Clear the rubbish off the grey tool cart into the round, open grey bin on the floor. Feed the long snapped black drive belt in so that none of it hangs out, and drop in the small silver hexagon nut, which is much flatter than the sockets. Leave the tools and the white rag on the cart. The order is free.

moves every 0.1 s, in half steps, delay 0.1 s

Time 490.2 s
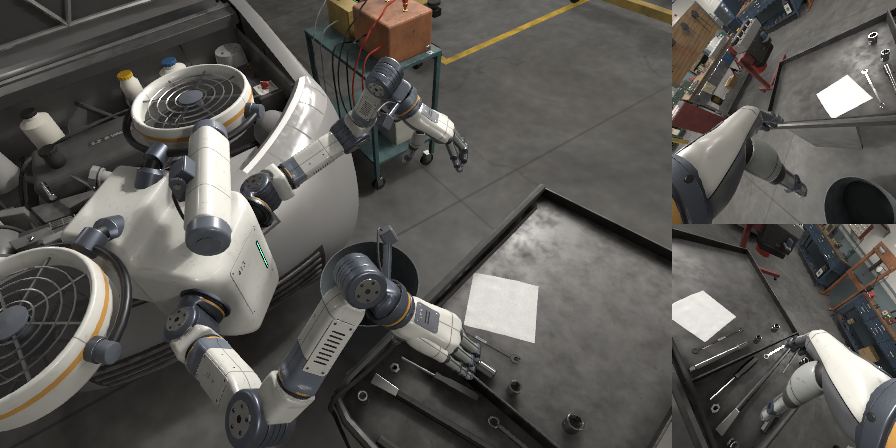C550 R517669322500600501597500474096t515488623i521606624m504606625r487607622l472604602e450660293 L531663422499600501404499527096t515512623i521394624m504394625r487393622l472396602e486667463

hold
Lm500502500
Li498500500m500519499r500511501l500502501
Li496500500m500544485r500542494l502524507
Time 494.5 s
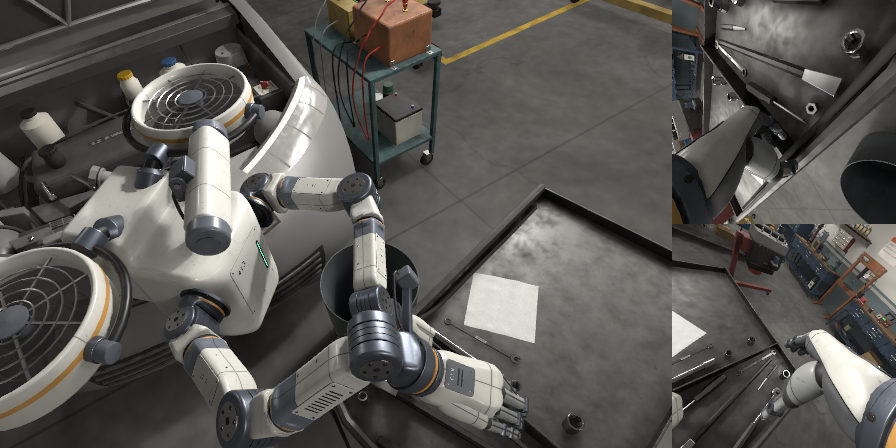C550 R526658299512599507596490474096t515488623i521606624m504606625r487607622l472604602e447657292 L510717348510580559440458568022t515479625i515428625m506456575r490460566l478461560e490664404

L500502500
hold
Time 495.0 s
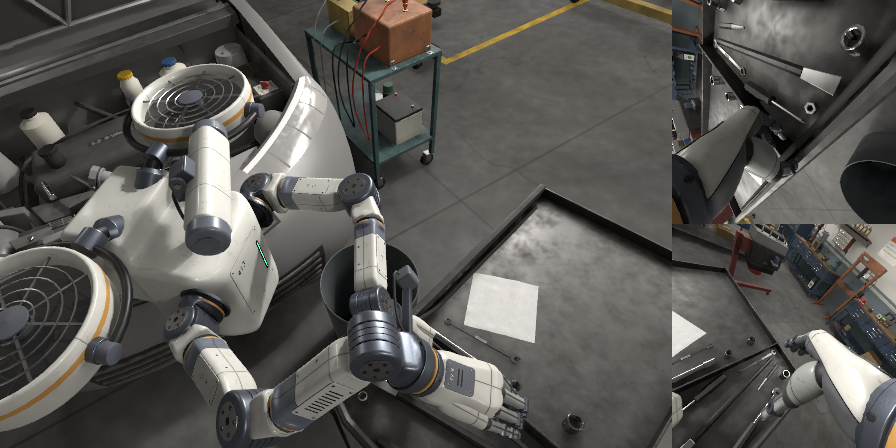C550 R526658299512599507596490474096t515488623i521606624m504606625r487607622l472604602e447657292 L510718348510580559440458568019t515477625i515429625m506456575r490460566l478461560e490664404

Lt500494500i500505500
Lt500495500i500505500
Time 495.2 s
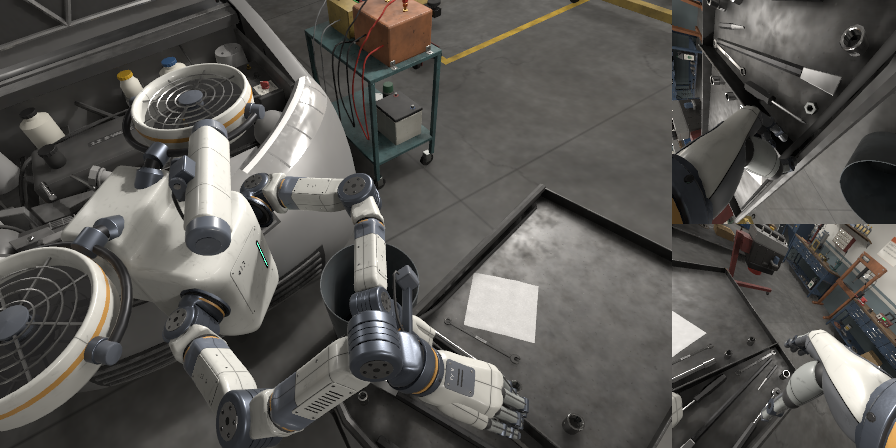C550 R526658299512599507596490474096t515488623i521606624m504606625r487607622l472604602e447657292 L510718348510580559440458568014t515473625i515432625m506456575r490460566l478461560e490664404

Lt500495500i500505500
Lt501494500i500505500
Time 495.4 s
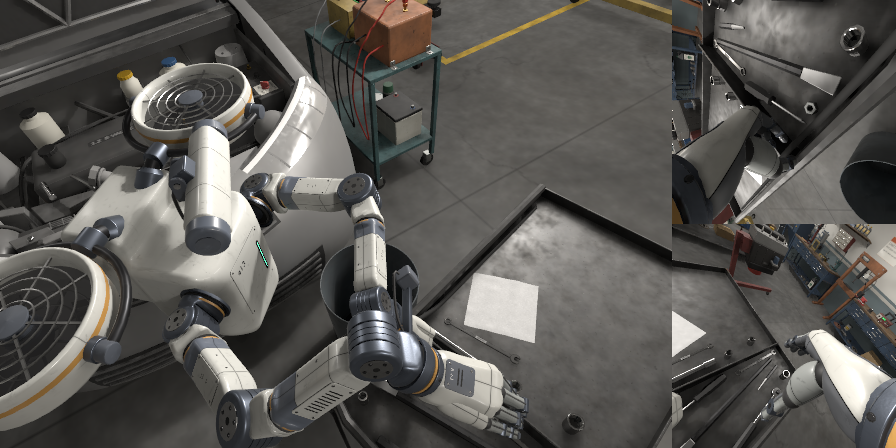C550 R526658299512599507596490474096t515488623i521606624m504606625r487607622l472604602e447657292 L510718348510580559440458568010t514471625i515435625m506456575r490460566l478461560e490664404

Lt500494500i500505500
Lt500494499i500505500
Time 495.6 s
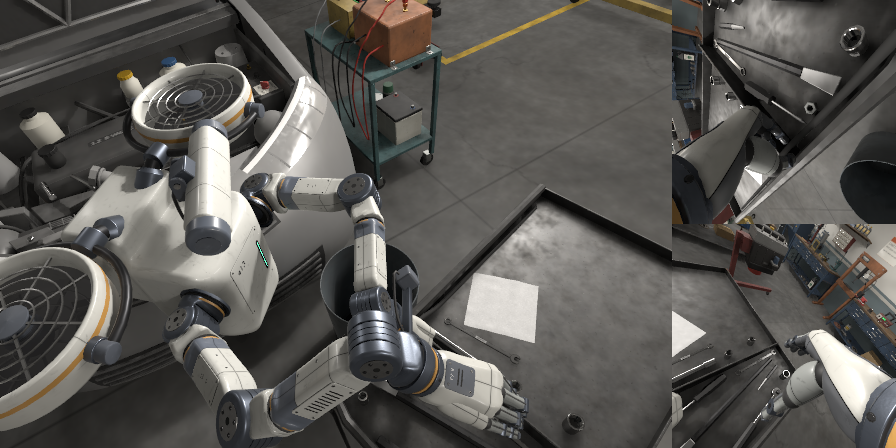C550 R526658299512599507596490474096t515488623i521606624m504606625r487607622l472604602e447657292 L510718348510580559440458568006t515468625i515437625m506456575r490460566l478461560e490664404

Lt500494499i500505500
Lt500494500i500505500
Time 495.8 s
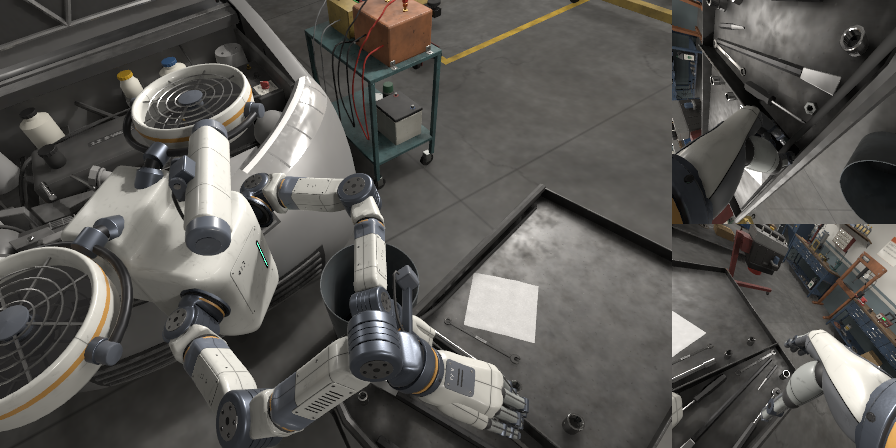C550 R526658299512599507596490474096t515488623i521606624m504606625r487607622l472604602e447657292 L510718348510580559440458568000t515464624i516441626m506456575r490460566l478461560e490664404

Lt500496500i500505500
Lt500496500i501506500
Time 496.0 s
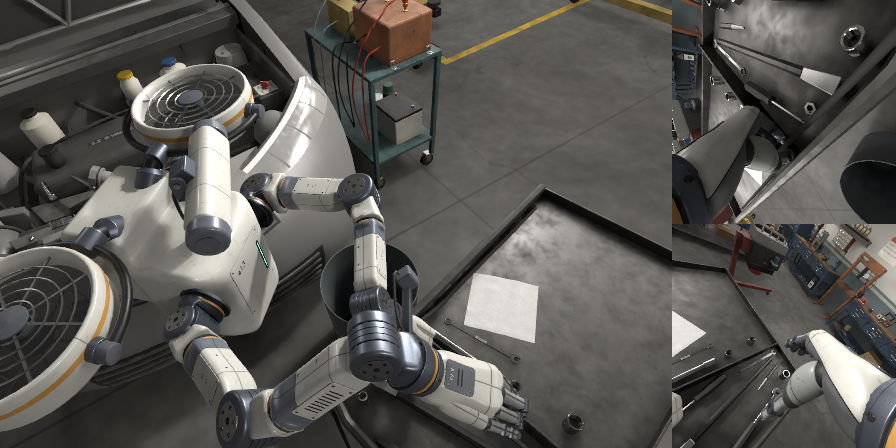C550 R526658299512599507596490474096t515488623i521606624m504606625r487607622l472604602e447657292 L510718348510580559440458568000t515461625i516443626m506456575r490460566l478461560e490664404

Lt500494500i501506500
Li501507499
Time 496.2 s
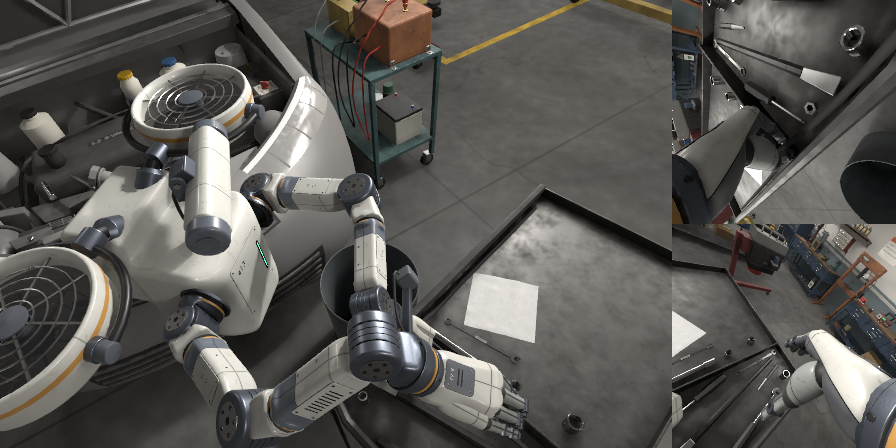C550 R526658299512599507596490474096t515488623i521606624m504606625r487607622l472604602e447657292 L510718348510580559440458568000t515462625i516444627m506456575r490460566l478461560e490664404

L500490502t501487496i502513496m500500499
L498474502t504469486i506532486m500500497r500500497l501500498
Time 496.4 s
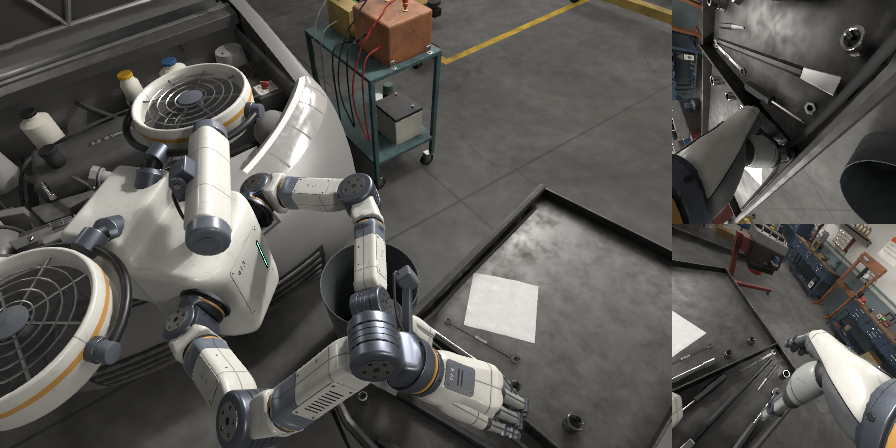C550 R526658299512599507596490474096t515488623i521606624m504606625r487607622l472604602e447657292 L510717348510580559440458568000t515462626i516443627m506456575r490460566l478461560e490664404

L495452503498500500500t506455474i510545472
L491430504496502499500t507453471i511546469m500500497r500500497l501499497
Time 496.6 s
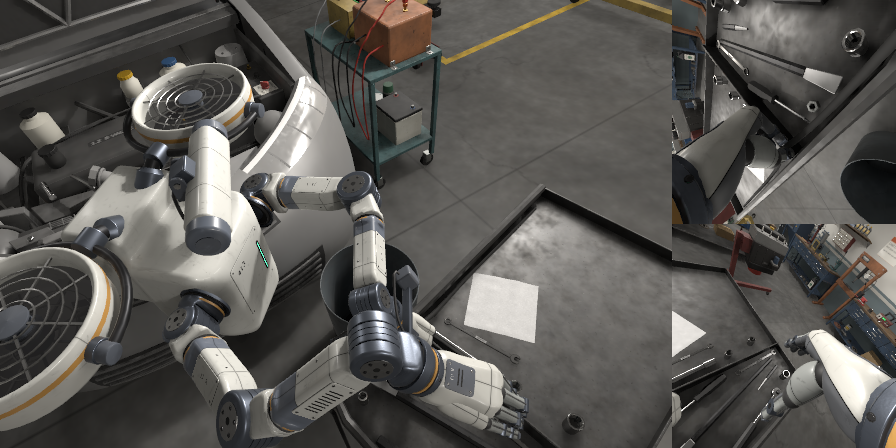C550 R526658299512599507596490474096t515488623i521606624m504606625r487607622l472604602e447657292 L509712349510581558440458568000t515460625i516448626m506456572r490460564l479461558e490662405

L486414508494504497500m500500497r500500497l501499497
L480402510491508496500m500500497r500500497
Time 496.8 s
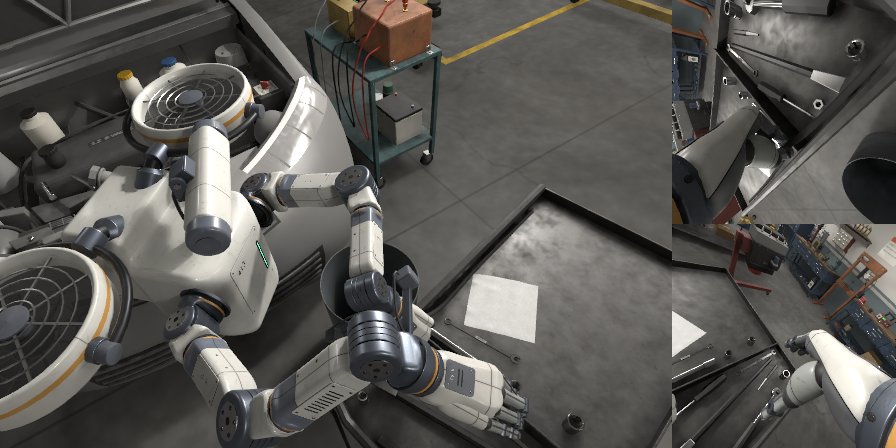C550 R526658299512599507596490474096t515488623i521606624m504606625r487607622l472604602e447657292 L508703349512582556440461570000t516459625i517449625m506456571r490460563l479460556e489658407

L475396513485510493500m500500497r500500497l500500498
L469396514481514492500m500500497r500500497l500500498
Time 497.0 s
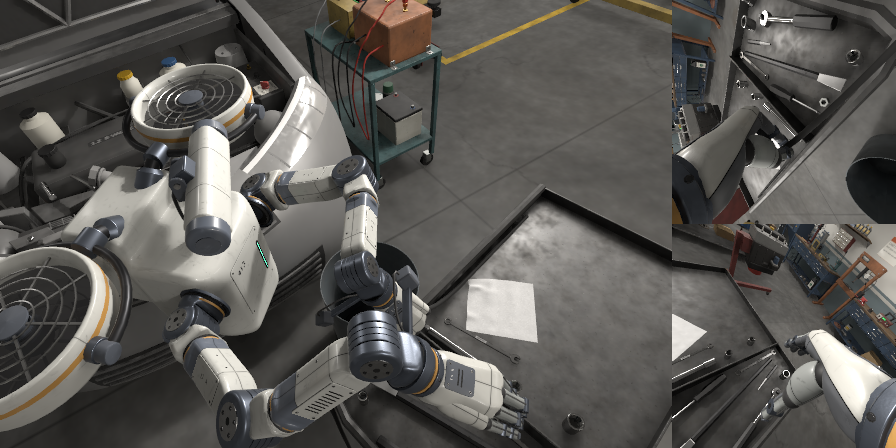C550 R526658299512599507596490474096t515488623i521606624m504606625r487607622l472604602e447657292 L506692350516584551442466574000t516458625i517449626m506456569r490460561l479460555e488653410

L464400515479516492500i510543470m500500497l500500498e489454547
L464400515478516490500m500500497r500499497l500499498e480444551
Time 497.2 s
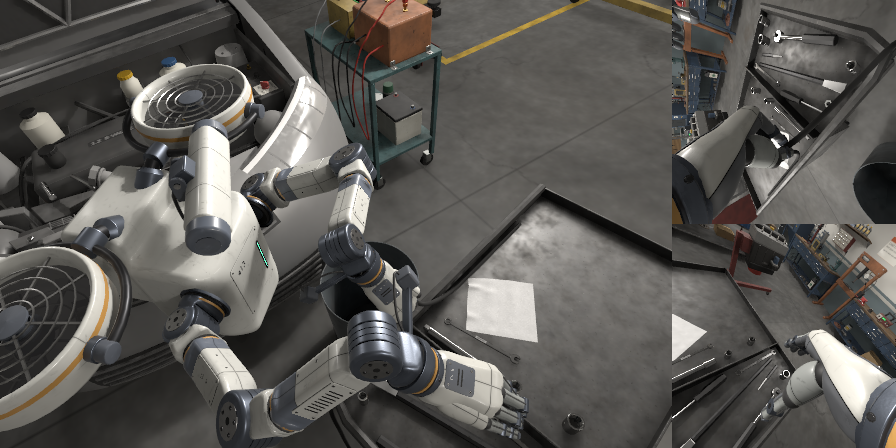C550 R526658299512599507596490474096t515488623i521606624m504606625r487607622l472604602e447657292 L502681352522588543446474580000t516458625i517448626m506456567r490460559l479460554e487648415

L464398515476516489500t506456472m500500497l500499498e474444552
L464400515477516491500r500499498e477458546
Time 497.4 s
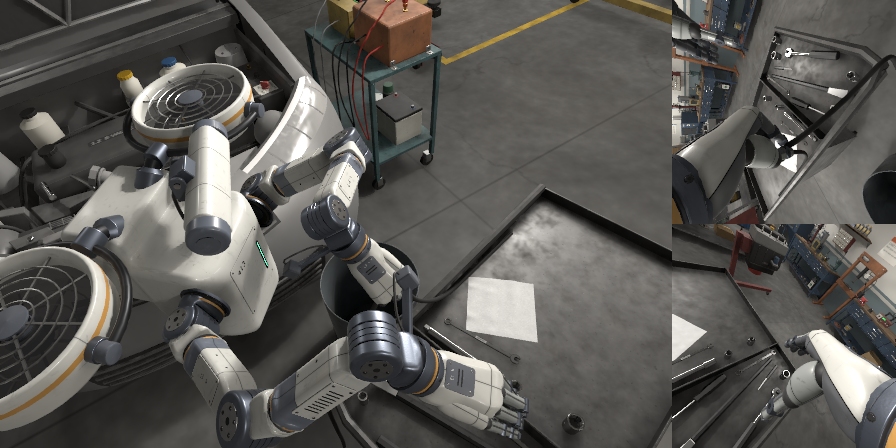C550 R526658299512599507596490474096t515488623i521606624m504606625r487607622l472604602e447657292 L499670353528590533450484585000t516458625i517448626m506456565r490459558l478459552e484642421

L464402515477518491500m500499498r500499498l500499498e480470539
L464402515477518491500e481474535
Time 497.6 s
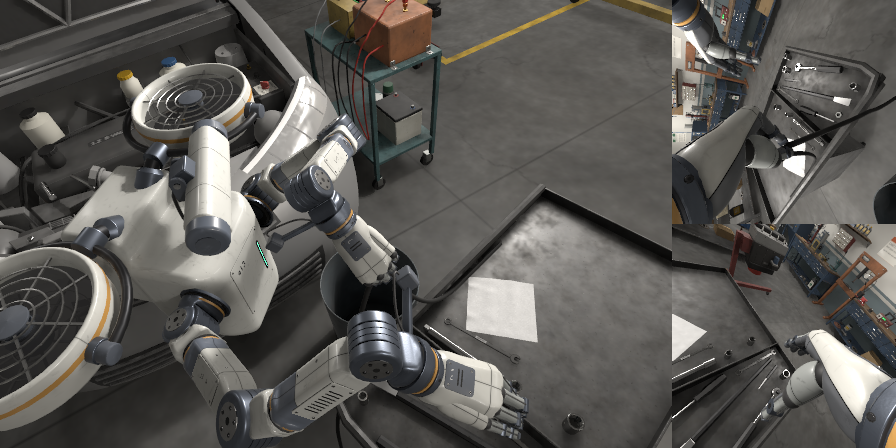C550 R526658299512599507596490474096t515488623i521606624m504606625r487607622l472604602e447657292 L495659354533591523455493589000t516458625i517448626m506456564r490459557l478459552e482638426

L464400517478516490500r499499499
L464400515476516489500r499499499
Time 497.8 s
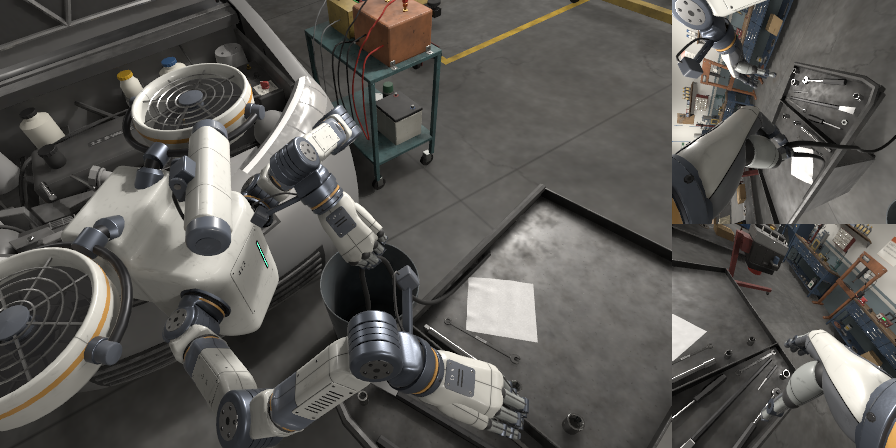C550 R526658299512599507596490474096t515488623i521606624m504606625r487607622l472604602e447657292 L491648356538592513461503592000t516458625i517448626m506455563r490458556l478458551e480635429

L464402515475518491500
L464400517475518491500r500499500
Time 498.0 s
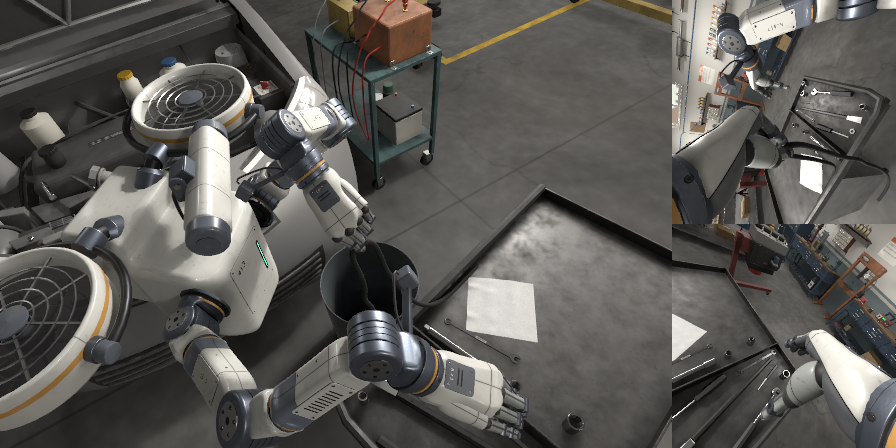C550 R526658299512599507596490474096t515488623i521606624m504606625r487607622l472604602e447657292 L488638357542591502467513594000t516458625i517448626m506455563r490458556l478458551e478633432

L464400517478516490500
L466404516478516490500e475476515
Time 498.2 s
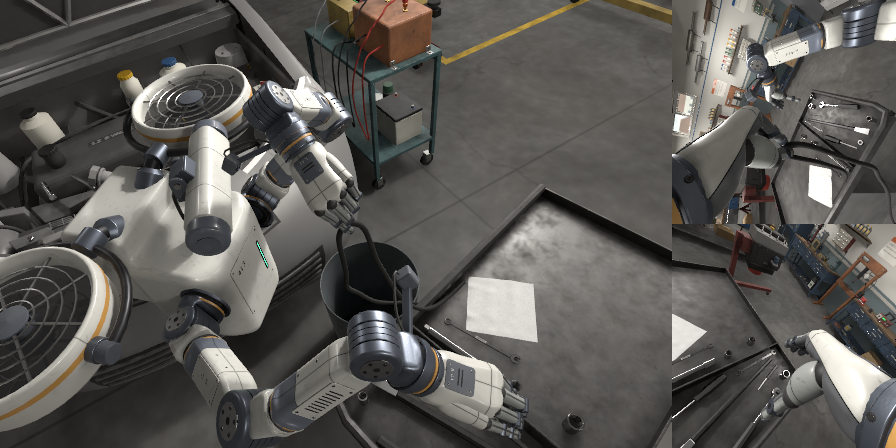C550 R526658299512599507596490474096t515488623i521606624m504606625r487607622l472604602e447657292 L485629358544590493472520594000t516458625i517448626m506455563r490457556l478458551e477632433

L466404516476518489500e473478515
L464402517476518489500e474480509
